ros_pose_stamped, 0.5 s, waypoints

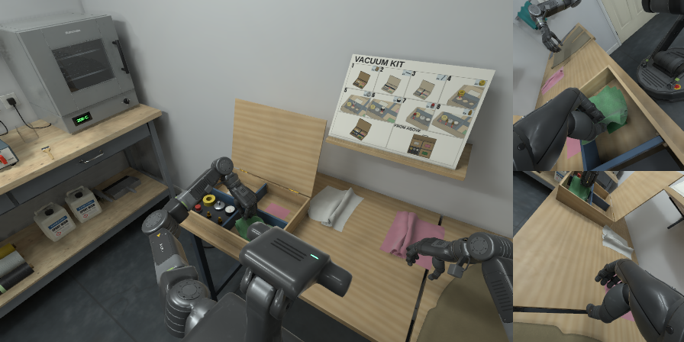R 580 -206 123, 0 -1 -100, 34 94 -1, 47, tips 15 16 124, 21 78 126, 4 78 125, -13 79 122, -27 81 109. L 481 396 91, 0 0 -100, 0 100 0, 0, tips 14 -36 125, 20 -50 125, 4 -50 126, -13 -47 122, -27 -49 109. Base. Camera -95 -133 903, 62 50 -60, 59 -81 -6
right_pose: {position: {x: 0.5802, y: -0.2058, z: 0.1225}, orientation: {x: 0.175, y: 0.985, z: -0.003, w: 0.001}}
right_gripper: {position: 0.0473}
right_thumb: {thumb_x: 0.0152, thumb_y: 0.0158, thumb_z: 0.1242}
right_index: {index_x: 0.0208, index_y: 0.0779, index_z: 0.1258}
right_middle: {middle_x: 0.0040, middle_y: 0.0783, middle_z: 0.1254}
right_ring: {ring_x: -0.0127, ring_y: 0.0787, ring_z: 0.1215}
right_little: {little_x: -0.0275, little_y: 0.0809, little_z: 0.1093}
left_pose: {position: {x: 0.4806, y: 0.3965, z: 0.0913}, orientation: {x: -0.001, y: 1.000, z: 0.000, w: 0.000}}
left_gripper: {position: 0.0000}
left_thumb: {thumb_x: 0.0144, thumb_y: -0.0357, thumb_z: 0.1254}
left_index: {index_x: 0.0199, index_y: -0.0497, index_z: 0.1254}
left_middle: {middle_x: 0.0042, middle_y: -0.0502, middle_z: 0.1264}
left_ring: {ring_x: -0.0127, ring_y: -0.0467, ring_z: 0.1219}
left_little: {little_x: -0.0272, little_y: -0.0488, little_z: 0.1095}
base: {forward: 0.0000, left: 0.0000, turn_left: 0.000}

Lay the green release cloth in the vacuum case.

right_pose: {position: {x: 0.5802, y: -0.2059, z: 0.1225}, orientation: {x: 0.175, y: 0.985, z: -0.003, w: 0.001}}
right_thumb: {thumb_x: 0.0152, thumb_y: 0.0157, thumb_z: 0.1242}
right_index: {index_x: 0.0208, index_y: 0.0777, index_z: 0.1258}
right_middle: {middle_x: 0.0040, middle_y: 0.0788, middle_z: 0.1255}
right_ring: {ring_x: -0.0127, ring_y: 0.0785, ring_z: 0.1215}
right_little: {little_x: -0.0275, little_y: 0.0812, little_z: 0.1093}
left_pose: {position: {x: 0.4806, y: 0.3988, z: 0.0826}, orientation: {x: -0.001, y: 1.000, z: 0.000, w: 0.000}}
left_thumb: {thumb_x: 0.0176, thumb_y: -0.0636, thumb_z: 0.1144}
left_index: {index_x: 0.0196, index_y: -0.0371, index_z: 0.1200}
left_middle: {middle_x: 0.0041, middle_y: -0.0417, middle_z: 0.1219}
left_ring: {ring_x: -0.0126, ring_y: -0.0465, ring_z: 0.1218}
left_little: {little_x: -0.0271, little_y: -0.0487, little_z: 0.1095}
base: {forward: 0.0000, left: 0.0001, turn_left: 0.000}
